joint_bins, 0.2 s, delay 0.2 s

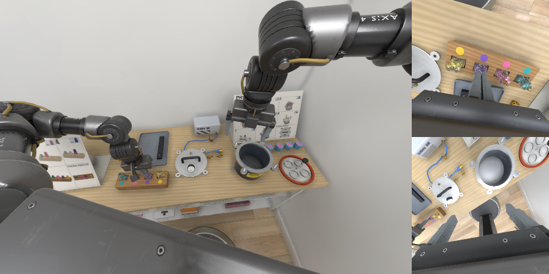R joints 116 6 -97 104 -79 23 -171, 456 -34 1135, 0 0 -100, 0 -100 0, 110. L joints 76 63 -105 131 -72 -25 -4, 339 375 874, 4 1 -100, -36 93 -1, 1. Torso joints 797. Base. Camera 125 19 1489, 62 16 -77, 25 -97 0

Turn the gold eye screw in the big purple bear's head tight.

128 128 128 128 128 128 128 255 129 127 127 128 128 127 37 0 128 128 128 128
